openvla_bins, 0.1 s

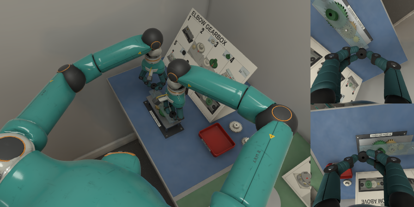R 68 38 916, -1 58 81, -45 -73 52, 18, tips 0 -18 144, 12 18 146, -12 17 146. L -7 -77 1001, 1 59 81, -98 -17 13, 18, tips 0 18 144, 12 -16 146, -12 -18 146. Base. Camera 895, -1 -58 -81

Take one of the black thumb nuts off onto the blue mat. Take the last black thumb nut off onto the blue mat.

123 133 122 128 128 128 6 128 128 128 128 128 128 128 128 128 124 126 127 128 135 138 6 128 128 128 128 128 128 128 128 128 128 128 128
